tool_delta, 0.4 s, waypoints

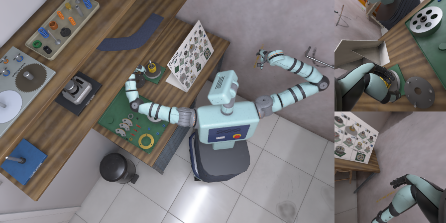R 469 1255 782, 0 100 0, -9 0 100, 81, tips 13 -10 103, 18 89 104, 3 89 105. L -313 1375 807, -35 92 19, -93 -36 1, 28, tips 13 -19 105, 20 -59 106, 5 -60 105. Base. Camera 2351, -8 93 35, 100 8 0

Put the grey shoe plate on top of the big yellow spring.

R500500500500500500500t500500500 L512452613501494518501t500500500i500500500m500500500 B500500500
